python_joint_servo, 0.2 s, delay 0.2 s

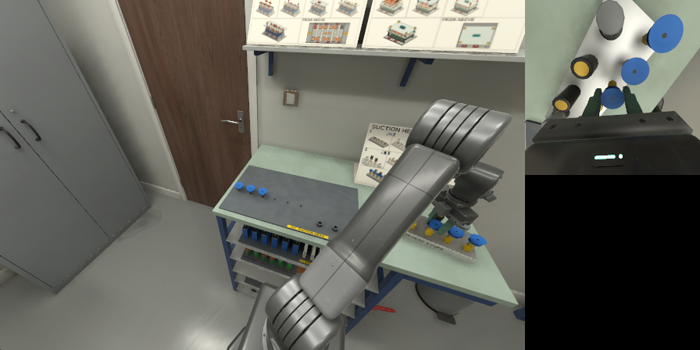R joints 34 49 65 0 66 29, 524 -392 962, 0 0 -100, -89 -46 0, 38. Torso joints 480. Base. Camera -88 28 1533, 73 28 -63, 36 -93 0
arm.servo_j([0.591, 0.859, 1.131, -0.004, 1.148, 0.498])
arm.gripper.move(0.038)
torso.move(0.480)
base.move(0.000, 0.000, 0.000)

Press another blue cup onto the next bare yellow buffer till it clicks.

arm.servo_j([0.591, 0.860, 1.130, -0.003, 1.150, 0.499])
arm.gripper.move(0.052)
